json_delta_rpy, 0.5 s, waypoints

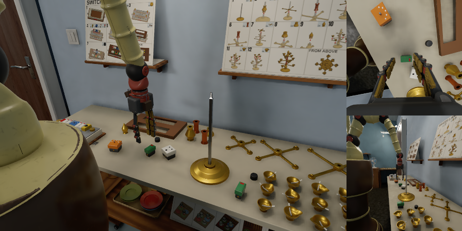R 500 -104 99, 0 1 -100, 90 -43 0, 57. Base. Camera -246 -476 593, 85 28 -45, 28 -96 -5

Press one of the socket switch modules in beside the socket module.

{"arm": {"position": {"x": -0.8, "y": -17.8, "z": -9.6}, "rotation": {"roll": -0.6, "pitch": 0.3, "yaw": -0.5}}}
